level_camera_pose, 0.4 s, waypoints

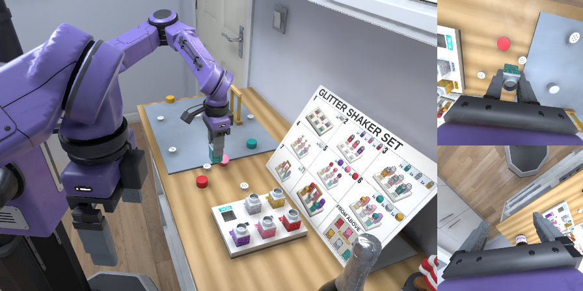R -130 331 279, 0 100 0, 9 0 100, 94. L -5 548 742, 0 100 1, -34 -1 94, 31. Base. Camera 654, 0 59 81, 100 -1 0
R467583320500600500509500600094 L499637436500600501466499594031 B500500500

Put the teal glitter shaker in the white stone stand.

L505636401500600500467500594021
